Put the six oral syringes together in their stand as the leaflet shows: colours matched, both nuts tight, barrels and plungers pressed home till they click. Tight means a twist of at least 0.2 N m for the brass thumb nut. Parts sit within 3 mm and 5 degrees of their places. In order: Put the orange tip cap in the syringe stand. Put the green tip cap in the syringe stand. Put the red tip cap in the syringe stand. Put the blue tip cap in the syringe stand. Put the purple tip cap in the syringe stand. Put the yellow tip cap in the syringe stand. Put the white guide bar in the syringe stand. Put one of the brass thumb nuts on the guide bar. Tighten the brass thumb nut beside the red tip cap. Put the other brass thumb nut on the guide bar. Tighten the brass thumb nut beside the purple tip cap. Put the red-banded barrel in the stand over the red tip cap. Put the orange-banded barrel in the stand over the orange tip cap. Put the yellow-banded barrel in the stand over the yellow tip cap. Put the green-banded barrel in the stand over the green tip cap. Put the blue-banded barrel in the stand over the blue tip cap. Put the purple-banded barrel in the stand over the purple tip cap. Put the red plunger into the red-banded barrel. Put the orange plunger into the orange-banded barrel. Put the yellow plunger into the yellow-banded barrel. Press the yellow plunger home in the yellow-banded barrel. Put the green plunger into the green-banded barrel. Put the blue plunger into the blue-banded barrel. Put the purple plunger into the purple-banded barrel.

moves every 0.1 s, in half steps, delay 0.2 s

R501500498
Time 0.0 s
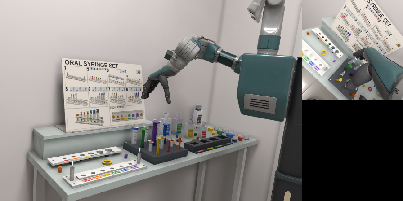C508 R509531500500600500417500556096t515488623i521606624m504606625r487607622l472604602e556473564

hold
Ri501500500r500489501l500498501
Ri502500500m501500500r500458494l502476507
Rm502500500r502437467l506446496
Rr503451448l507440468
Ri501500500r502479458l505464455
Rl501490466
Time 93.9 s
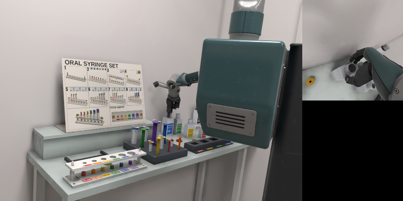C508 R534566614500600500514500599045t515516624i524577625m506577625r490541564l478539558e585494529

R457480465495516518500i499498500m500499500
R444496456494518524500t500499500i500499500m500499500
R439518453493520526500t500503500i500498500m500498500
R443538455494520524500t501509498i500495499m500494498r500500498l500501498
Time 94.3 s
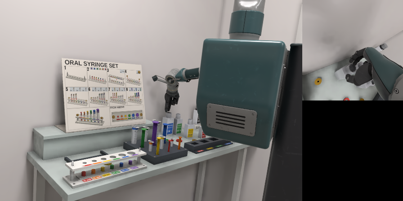C508 R525561608488599498523505597037t515521624i524572625m506573625r490540566l479539560e586493529

R451562464496516520500t500501500i499500500m499500500r500500499l500501500
R464582474497512514500i500501500m500502500r500500501l500500501
R480588482498506508500r500500501
R492580489500504504500
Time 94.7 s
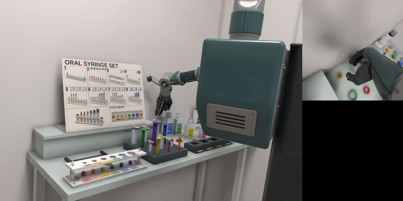C508 R514571602474597497533512594030t516525624i523570625m506570625r490540565l479539559e581497529

R499558493501502503500e474522502
R500536496e479514500
R500516496e487506500
hold
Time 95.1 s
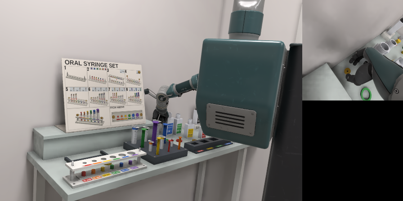C508 R512587600471596497535513593034t515522624i524571625m506572625r490540566l479539560e577501529

hold
hold
hold
hold
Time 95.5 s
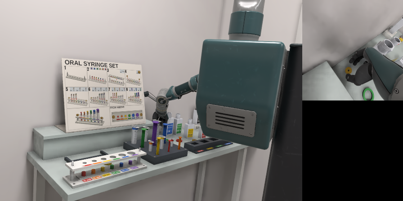C508 R512588600471596497535513593034t515522624i524571625m506572625r490540566l479539560e576501529

R500514496
R500530496t500504500i500498500m500498500
R500534496t500506500i500496500m500496500
R500528496i500496500
R500514496t500505500i500496500m500496500
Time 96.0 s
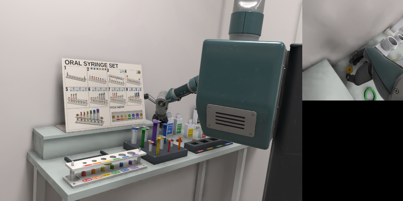C508 R512594600471596497535513593027t515526624i524568625m506569625r490540566l479539560e574504529

Rt500502500i500496500m500496500
Rt500499500i500496500m500496501
Rt500501499i499500500m500501500
Rt500508498i500499499m500500499r500500499l500500499
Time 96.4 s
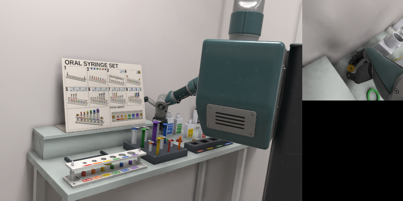C508 R512595600471596497535513593023t515528625i524565625m506565625r490540566l479539560e573504529

R502496496t501514497i499497499m500498499r500500497l501500497
R502478496t501515496i499494498m500495498
R502454496r500500497l501501497
R500422496i499492498m499493498r500500497l501500497
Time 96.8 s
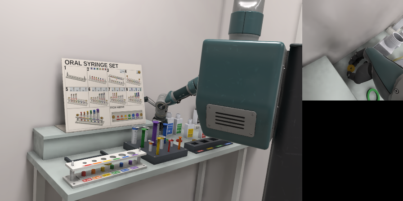C508 R512593600471596497535513593019t515532624i523565625m507566625r490540563l479539557e574504529

R502400496i500496499m500497499r500500497l500500498
R500388496m500498500r500500497l500500498
R500526496t499492504i501502502m500500502r500500505l500500505
R499572497500500500500t499493504
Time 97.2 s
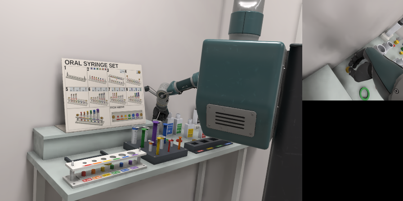C508 R512573600470595498535513593001t516543620i523558623m506560623r490540560l479539554e581497529

R501550498t499496503i501500502m500499502l500500504
Rt500502501i500496501m500497501
Rt500504500i500495500m500496500
Rt500505500i500493499m500495500
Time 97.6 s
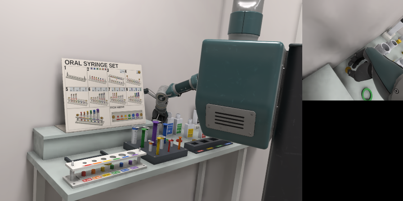C508 R512584600471596498535513593005t515538624i524558626m506558625r490540566l479539560e578500529

Rt500501500i500497500m501500500
R500500496503498499500t500491500i500508500m500507500
R502500496506494497500t500484500i500514500m500513500
R506506497511488497500t500484500i500516500m500513500
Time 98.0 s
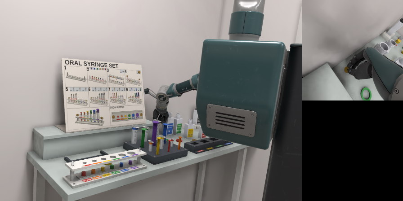C508 R512584600471596498534512593009t515536624i524558626m506560625r490540566l479539560e578500529

R506512497514484496500i500510500
R508516498515486494500m500504500
R505516498512488495500
R504512497
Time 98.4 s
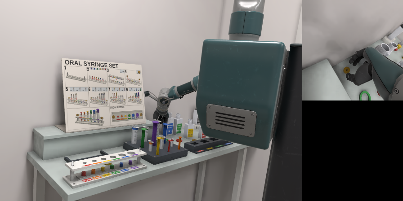C508 R513587600474597504526503597033t515523624i524571626m507571625r490540566l479539560e580501529

R502504496504498502500
R502498496502500501500
hold
hold
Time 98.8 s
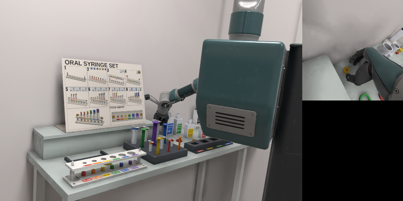C508 R514588601475597506523500597034t515523624i524571625m506571625r490540566l479539560e581502529

R496508498
R491518500
R491524500
R492524498t500503500i500497500m500497500
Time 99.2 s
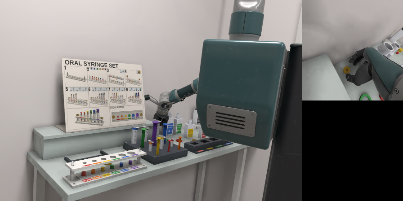C508 R513591601475597506523500597034t515523624i524571625m506571625r490540566l479539560e579503529

R496520498t500505500i500495500m500495500
R499516497t500505500i500495500m500495500
R500508496t500505500i500494500m500495500
R502502496t500504500i500494500m500495500
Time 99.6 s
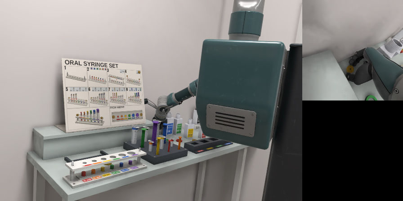C508 R512596601475597506523500597024t515527624i524566626m506566625r490540566l479539560e575505529

Rt500499500i500494500m500495500
Rt500503499i499498499m500499499
Rt501510497i499497498m500498498r500500498l500500499
R500496496t501516496i499496498m499497498r500500497l500500497
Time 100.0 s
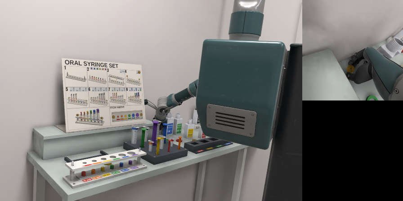C508 R512596601475597506523500597022t515526625i524562626m507563625r490540566l479539560e575505529

R504478493t501516496i499494498m499495498r500500497l501500497e507484499
R509456487t501513496i499493498r500500497
R522430473t500508498i499494499m500496499r500500497l501501498
R533412461r500500497l500500498
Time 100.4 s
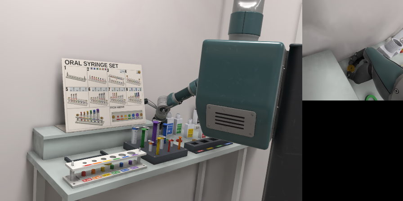C508 R512592600475597506523500597019t515530624i524564625m506564625r490540562l479539557e578502529

R538400455t500509498r500500497l500500498
R536400451500498500500t501511497i499493498m500495498r500500497l500500498
R526406439500494500500t501512497l500501498
R514414428500488500500t501513496m500494498r500501498l500501498
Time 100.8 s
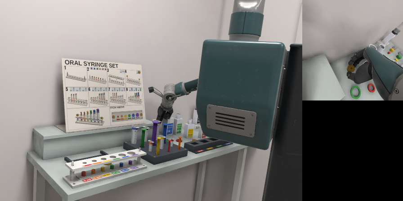C508 R521570591475596507522499597019t515530624i524563626m506564625r491540558l479540553e596497527

R497430414499478497500t501514496i499492497
R479448402499472497500m500494498r499501499l500501499
R464468396502468496500r499501499l500501499
R453484394502464496500
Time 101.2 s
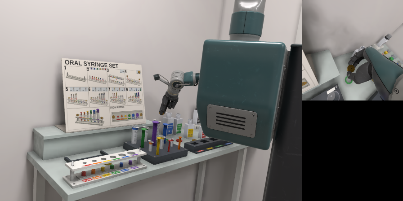C508 R519556572475597503507499600019t515530624i524563625m506564625r490541557l478541552e609498522

R446498395502462496500
R442506398501462498500r500502499
R441510399501462498500t500509498i499495499m500496499e476490510
R441510399501462498500t500510498i499494499e467484510
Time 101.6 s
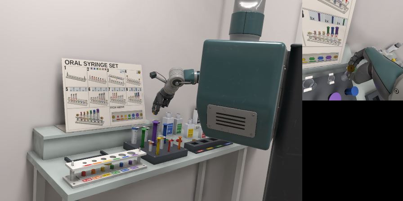C508 R509556553477597499483497598019t515530624i524563625m506563625r490542556l478542551e608498523

R442510398501462498500
R441508399501462498500m500495498
R441508399502462496500t501510497
R441510399502462496500
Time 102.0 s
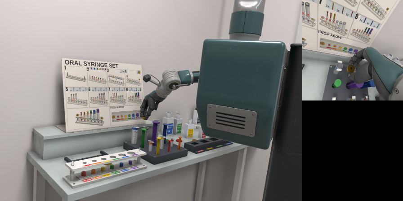C508 R495559530480598493453497588019t514529624i524563626m506564625r490543556l478542551e599495526

R441510399501462498500e432482513
R442510398501462498500
R441506399503462499500
R443510400503462499500
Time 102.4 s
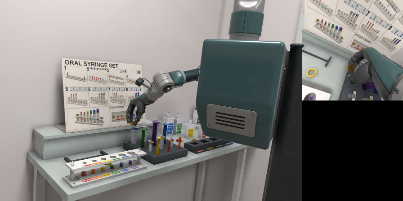C508 R483561509485598490431497572019t515529624i524563626m506564625r490543556l478542551e583491529

R443510400501462498500
R441510399501464498500t502511497i498494498e408490493
R441508399501464498500t502512497i498493498
R441508399501462498500t502514496m500494498
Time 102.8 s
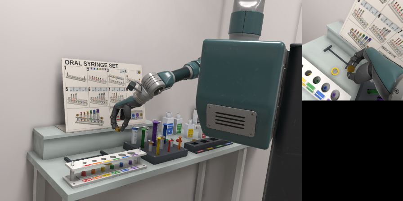C508 R471564488489599487414497550019t515529624i524563626m506563625r490543556l478542551e564490528

R441508399503462499500i499492497
R443510400503464499500e407496470
R443512400501464498500e408494463
R443514400501462498500
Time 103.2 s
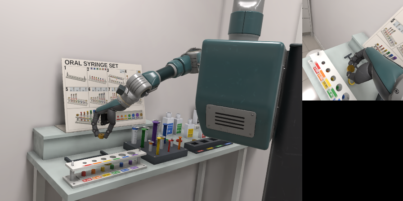C508 R460566469494599487404498528018t515530624i524562625m506563625r490543556l478542551e543489523

R445520404503464499500
R451526414503468499500
R465530440500478500500
R481528464500488500500
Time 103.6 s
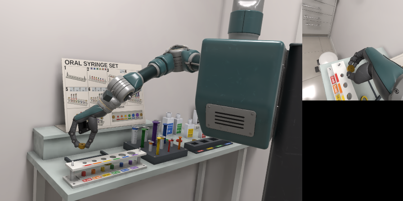C508 R447571448500599487400500500018t515530624i524562625m506563625r490543556l478542551e525490513

R494518485
Rt501512497i498494499m500495499
Rt500510498i499495499m500496499
hold
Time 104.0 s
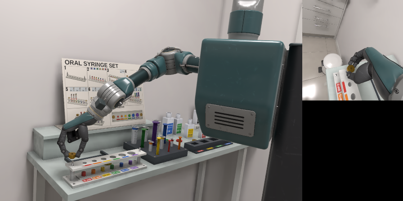C508 R446574445500599487400500497019t515530624i524563625m506563625r490543556l478542551e521492510

Ri499494498
R504502497496500503500
R507504499494500503500
R507508499494500503500
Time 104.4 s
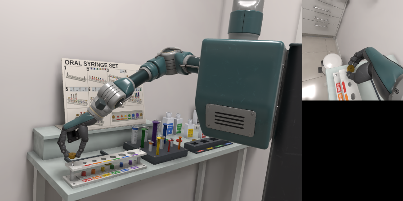C508 R446575445500599486400499497019t515529625i524563625m506563626r490543556l478542551e521493511

R504508500496500503500
R503510499497500501500
R501510498
R499510497
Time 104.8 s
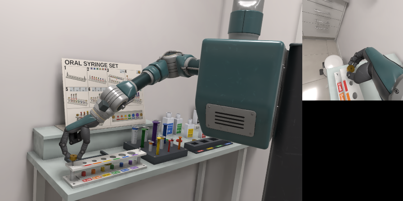C508 R447576445498598482400498497019t515529625i524563625m506563626r490543556l478542551e523496512

R500510496
R502512496
R502510496
hold
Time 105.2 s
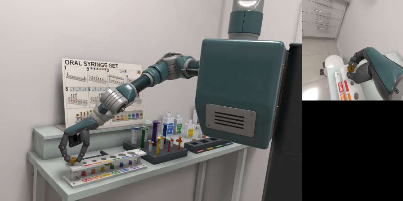C508 R447579445498598482400498497019t515530625i524563625m506564626r490543556l478542551e523498512

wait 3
Rt500507498i499495499m500496498
Rt500503499i500498499m500499499
R501500498t500499500i500501500m500501500
Rt500499500i500501500m500501500
Rt500498500i500502500m500502500
Rt500497500i500502500m500502500
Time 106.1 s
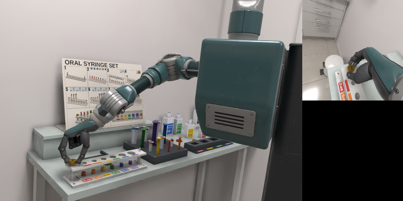C508 R447580445498598482400498497023t515528624i524566626m506566626r490543556l478542551e523498512

Rt500494500i500505500m500505500r500499501l500499501
Rt500490500i500510500m500510500r500499502
Rt500491500i500510500m500509500r500499505l501498505
Rt500494500r500499504l501499504
Rr500499506l501498504
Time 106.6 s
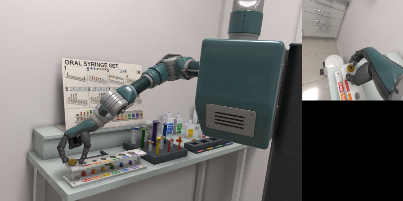C508 R447580445498598482400498497041t515519625i524575626m506575626r490542558l478540553e523498512

Rr500499505l501499503
Rr500499504
Rr500500502
Rr500500501l500500501
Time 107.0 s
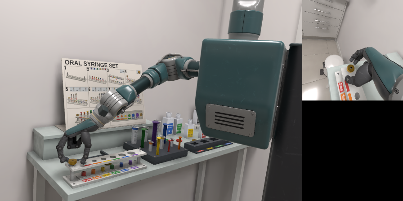C508 R447580445498598482400498497046t515516625i524578626m506577626r490540565l479538558e523498512

Rr500500501
R502498496502500501500
R502500496506500501500l500501501
R500500496510500499500
R498502495517500498500
R497502494523500496500e469476474
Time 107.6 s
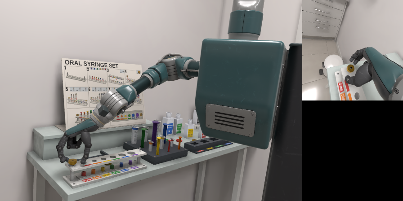C508 R447580445498599485400497497046t515516625i524578626m506577626r490540566l479539559e522498511

R499502493520500497500
R503500495514500499500
R520500497
R531498501
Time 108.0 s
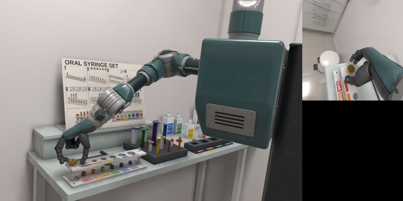C508 R446580445500600499400500497046t515516625i524578626m506577626r490540566l479539560e517495507

R524500511
R512500520
R509502525i499496499
R515500522i498493499
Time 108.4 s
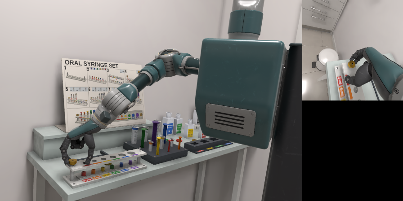C508 R451580448500600500400500496049t515516625i525582626m506577626r490540566l479539560e520494510

R525500513i498491499
R529500502i499490500
R527500488i500490500
R523500474i500492499
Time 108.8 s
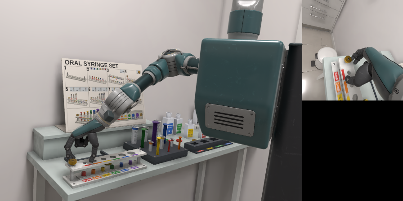C508 R453580452500600500400500497048t515516625i523582625m506577626r490540566l479539560e524494513

R515502465i501495499
R507502463i501499500
R500502466i501503501
R499502465i501505501
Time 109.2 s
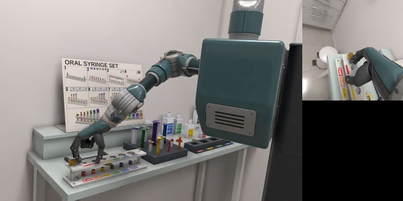C508 R458580447500600500400500497042t515516625i523570624m505576625r490540566l479539560e523495512

R493502459i501506501m502504501
R484502459i501505500m503508501
R474504472i500503500m503513503
R470506493m503516503
